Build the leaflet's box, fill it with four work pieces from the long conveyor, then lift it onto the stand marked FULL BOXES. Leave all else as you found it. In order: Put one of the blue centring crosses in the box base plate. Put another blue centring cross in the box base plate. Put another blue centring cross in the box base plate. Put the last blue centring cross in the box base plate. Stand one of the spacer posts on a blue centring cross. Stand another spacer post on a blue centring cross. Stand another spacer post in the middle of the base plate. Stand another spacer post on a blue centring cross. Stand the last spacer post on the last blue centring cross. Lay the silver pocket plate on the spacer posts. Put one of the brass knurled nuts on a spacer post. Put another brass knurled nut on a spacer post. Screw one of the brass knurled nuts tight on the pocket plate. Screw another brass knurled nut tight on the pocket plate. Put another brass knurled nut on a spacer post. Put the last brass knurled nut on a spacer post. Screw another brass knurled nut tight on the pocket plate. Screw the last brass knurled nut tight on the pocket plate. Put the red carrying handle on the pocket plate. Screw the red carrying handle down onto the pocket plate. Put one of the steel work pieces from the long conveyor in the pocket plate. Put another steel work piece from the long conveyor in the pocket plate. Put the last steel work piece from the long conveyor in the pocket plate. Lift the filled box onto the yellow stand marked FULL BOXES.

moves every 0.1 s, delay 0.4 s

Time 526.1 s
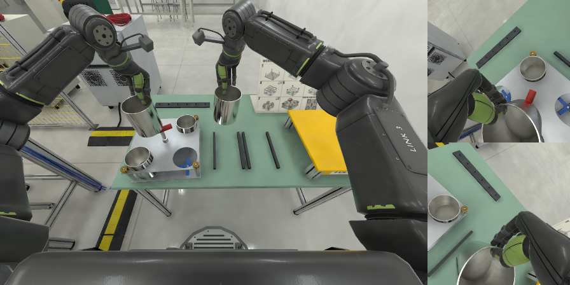C552 R508577375504596473479527594000t515535624i521548624m505548624r487547622l472549610e567539313 L438577359500596472495472404000t515465624i520453624m505452624r487453622l472452610e391551294 E500552

R472511476497503499500 L487490526498507501500
R469513473497503499500 L484494530498508501500
R466514471497503500500 L482500533498509502500
R466513470497504500500 L483505532498509502500
R466513470496504500500e477506501 L486515526498507502500
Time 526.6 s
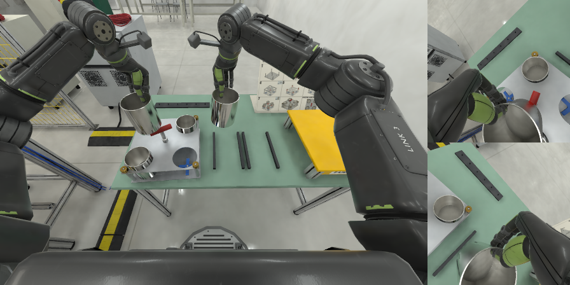C552 R503579372504596473480528594000t515535624i521548624m505549624r487547622l472549610e565540314 L436575363498596472492471404000t516465624i520453624m505452624r487453622l472452610e392550296 E500552

R467514470496503500500e474504501 L489524520499505502500
R467513471497503499500 L493531513500504502500
R468512472497503499500 L496532506
R473510476497503500500 L499528502499501501500
R481506482t503522491m500492495 L500521499
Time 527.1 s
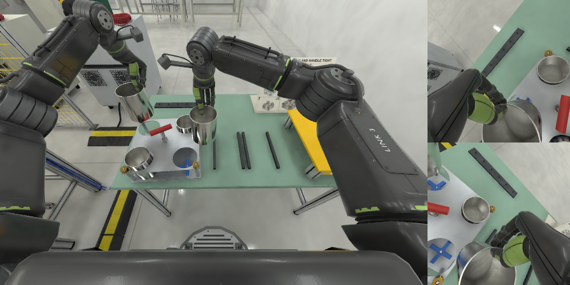C552 R485588357502595468486532594000t515535624i521548624m505549624r487547622l472549610e557544315 L426579380492595469479468408000t515465624i520453624m505452624r487453622l472452610e403548304 E500552

R491502490498501500500 L502510498
R499498496
hold
L502496498
hold
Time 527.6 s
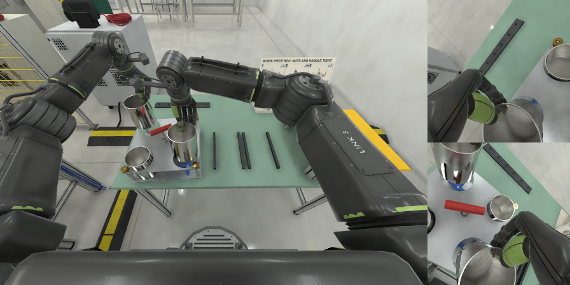C552 R469595344501594465491535593000t515535624i521548624m505549624r487547622l472549610e545547315 L423596385490595469475468409000t516465624i520453624m505452624r487453622l472452610e406555305 E500552

hold
hold
R501497499
R501497499
hold
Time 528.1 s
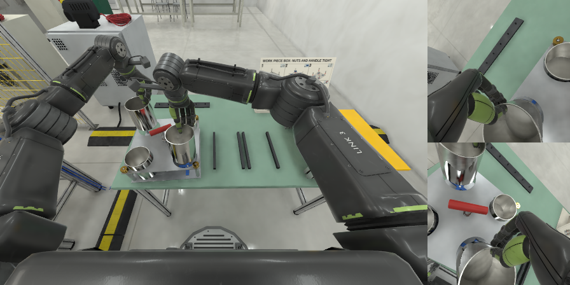C552 R468596343501593464492536593000t516535624i521548624m505549624r487547622l472549610e544547315 L423597385489595470475468409000t516465624i520453624m505452624r487453622l472452610e406556305 E500552

hold
R500503499500500500500 L501502498499500500500
R499510500501500499500 L501509498499500499500
R499513500501500498500 L501512498499500499500
R499512500 L501509499499500499500
